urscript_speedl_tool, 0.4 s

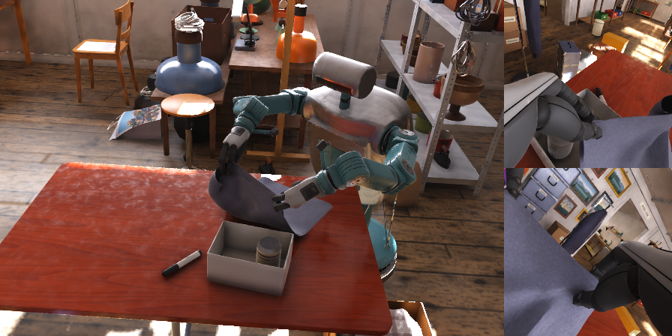R -37 726 1167, -22 88 -42, -41 -47 -78, 0, tips 15 36 126, 21 51 126, 5 50 125. L 102 720 1026, -48 64 60, 67 -18 72, 0, tips 14 -36 126, 20 -50 126, 5 -52 126. Camera 1684, 2 52 85, 100 -5 0

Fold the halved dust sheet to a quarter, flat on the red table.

speedl(in_tool([0.000, 0.000, 0.000, 0.00, 0.00, 0.00]), a=5) # right
rq_move(254) # right
set_thumb([0.000, 0.000, 0.000]) # right
set_index([0.000, 0.000, 0.000]) # right
set_middle([0.000, 0.000, 0.000]) # right
speedl(in_tool([0.003, 0.000, -0.003, 0.01, -0.04, 0.06]), a=5) # left
rq_move(255) # left
set_thumb([0.000, 0.000, 0.000]) # left
set_index([0.000, 0.000, 0.000]) # left
set_middle([0.000, 0.000, 0.000]) # left
